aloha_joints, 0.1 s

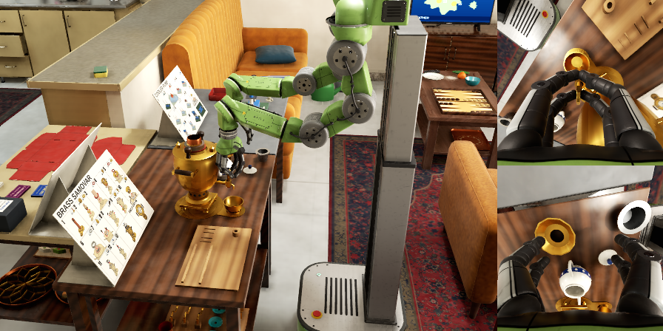R joints 8 -4 56 38 146 108 -36, 546 -264 113, 0 0 -100, -99 12 0, 105, tips 18 -61 147, 18 60 147, -18 60 147, -18 -60 147. L joints -7 -16 57 66 49 -134 -82, 492 149 178, 0 0 -100, 75 67 0, 0, tips 18 3 146, 18 -7 146, -18 -10 146, -18 6 146. Torso joints 825. Base. Camera 162 1730 1111, 14 -86 -49, -99 -15 -2
[-0.123, -0.286, 0.994, 1.148, 0.859, -2.332, -1.428, 0.00, 0.018, 0.003, 0.146, 0.018, -0.007, 0.146, -0.018, -0.010, 0.146, -0.018, 0.006, 0.146, 0.148, -0.070, 0.982, 0.658, 2.543, 1.882, -0.631, 0.83, 0.018, -0.061, 0.147, 0.018, 0.060, 0.147, -0.018, 0.060, 0.147, -0.018, -0.060, 0.147, 0.825, 0.000, 0.000, 0.000]

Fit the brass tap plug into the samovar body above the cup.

[-0.123, -0.280, 0.982, 1.147, 0.851, -2.319, -1.436, 0.00, 0.018, -0.009, 0.140, 0.018, 0.011, 0.137, -0.018, 0.009, 0.137, -0.018, -0.013, 0.136, 0.148, -0.070, 0.982, 0.658, 2.543, 1.882, -0.631, 0.83, 0.018, -0.061, 0.147, 0.018, 0.061, 0.147, -0.018, 0.061, 0.147, -0.018, -0.061, 0.147, 0.825, 0.000, 0.000, 0.000]
